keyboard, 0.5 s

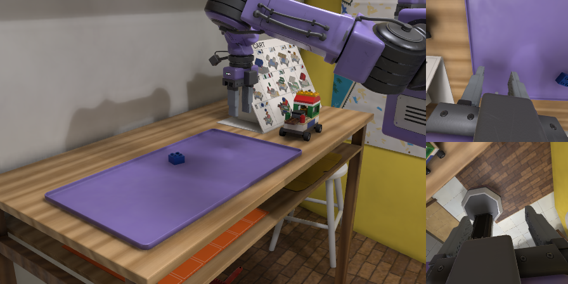R 573 121 1255, 0 100 0, 87 0 49, 94. L 78 310 1141, 1 100 0, -72 1 -69, 44. Camera 424, 0 34 94, 100 0 0

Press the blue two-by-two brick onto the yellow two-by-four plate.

L> a115 f33 s83 e7
